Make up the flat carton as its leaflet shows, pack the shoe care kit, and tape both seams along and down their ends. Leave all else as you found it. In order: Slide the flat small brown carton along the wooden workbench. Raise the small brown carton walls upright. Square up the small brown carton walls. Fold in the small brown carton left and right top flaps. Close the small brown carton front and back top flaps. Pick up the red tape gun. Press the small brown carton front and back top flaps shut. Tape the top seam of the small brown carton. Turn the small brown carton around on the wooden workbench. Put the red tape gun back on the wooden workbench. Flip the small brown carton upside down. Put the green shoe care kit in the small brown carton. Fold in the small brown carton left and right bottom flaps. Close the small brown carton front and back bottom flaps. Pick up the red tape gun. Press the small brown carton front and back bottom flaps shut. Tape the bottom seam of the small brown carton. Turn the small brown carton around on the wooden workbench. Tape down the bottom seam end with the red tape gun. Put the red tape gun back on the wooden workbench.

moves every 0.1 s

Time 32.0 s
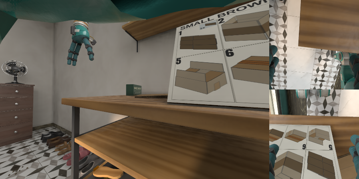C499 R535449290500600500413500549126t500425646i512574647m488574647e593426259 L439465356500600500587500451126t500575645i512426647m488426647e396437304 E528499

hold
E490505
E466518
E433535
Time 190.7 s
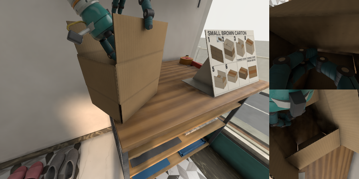C532 R496494337487597522453474584126t500398625i512603629m488602628e568453289 L492522321548587510436527572000t500500643i512498644m488499645e419429273 E497532

R500500505500484500500
R499500504500485500500
R499500503500486500500
R499500502500486500500
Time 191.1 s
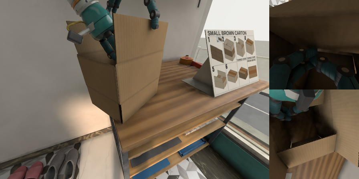C532 R496494339482597519433474569126t500398625i512603629m488602628e568454289 L492522321548587510436527572000t500500643i512498644m488499645e419429273 E497532

R499500501500487500500
R499500501500492500500
hold
hold
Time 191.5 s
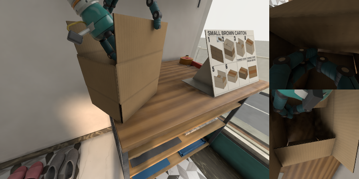C532 R495494339480597516425474560126t500398625i512603629m488602628e568454289 L492522321548587510436527572000t500500643i512498644m488499645e419429273 E497532

Ri500501500m500501500
hold
hold
hold
hold
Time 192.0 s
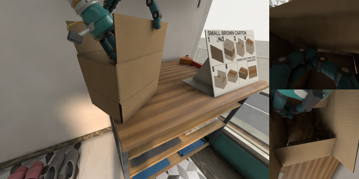C532 R495494339480597516425474561126t500398625i512604628m488604628e568454289 L492522321548587510436527572000t500500643i512498644m488499645e419429273 E497532

hold
R500500500
hold
hold
hold
hold
R500500500
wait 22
R498504501497500496500
R496509503494500493500
R496511503494500492500
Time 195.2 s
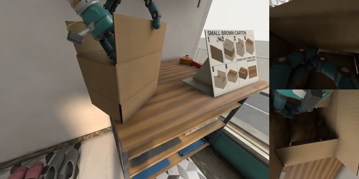C532 R495496340485598512424481562126t500398625i512604628m488604628e562454290 L492522321548587510436527572000t500500643i512498644m488499645e419429273 E497532

R498510502494500492500
R499509501494500492500
R499509501495500493500
R500511499495500494500m500499500
